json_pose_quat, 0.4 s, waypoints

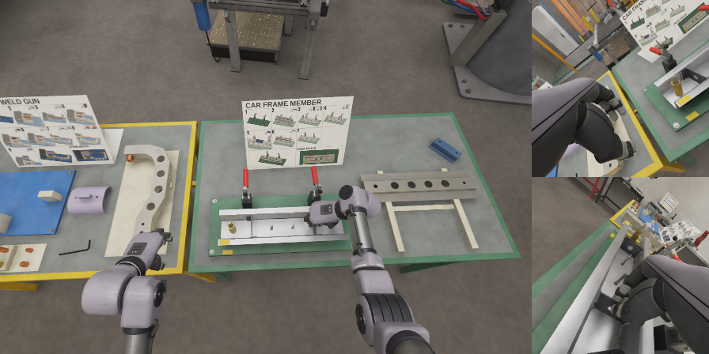R 468 -178 90, 2 5 -100, 2 100 5, 0, tips 15 39 124, 21 53 125, 5 54 125, -12 43 55, -28 40 51. L 341 281 262, 0 0 -100, -100 0 0, 44, tips 15 -17 124, 23 -76 125, 5 -76 125, -11 -40 66, -27 -37 59. Base. Head 0 64. Camera 222 0 985, 44 0 -90, 0 -100 0
{"right": {"position": [0.468, -0.178, 0.090], "rotation": [0.008, 0.011, 1.000, 0.027], "gripper": 0.000, "thumb": [0.015, 0.039, 0.124], "index": [0.021, 0.053, 0.125], "middle": [0.005, 0.054, 0.125], "ring": [-0.012, 0.043, 0.055], "little": [-0.028, 0.040, 0.051]}, "left": {"position": [0.341, 0.281, 0.262], "rotation": [0.001, 0.706, -0.708, 0.002], "gripper": 0.044, "thumb": [0.015, -0.017, 0.124], "index": [0.023, -0.076, 0.125], "middle": [0.005, -0.076, 0.125], "ring": [-0.011, -0.040, 0.066], "little": [-0.027, -0.037, 0.059]}, "base": [0.000, 0.000, 0.000], "head": [-0.001, 1.116]}

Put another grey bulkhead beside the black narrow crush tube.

{"right": {"position": [0.469, -0.178, 0.090], "gripper": 0.010, "thumb": [0.015, 0.032, 0.124], "index": [0.022, 0.062, 0.126], "middle": [0.005, 0.061, 0.125], "ring": [-0.012, 0.042, 0.057], "little": [-0.028, 0.039, 0.052]}, "left": {"thumb": [0.015, -0.017, 0.125], "little": [-0.027, -0.038, 0.059]}, "head": [0.002, 1.116]}
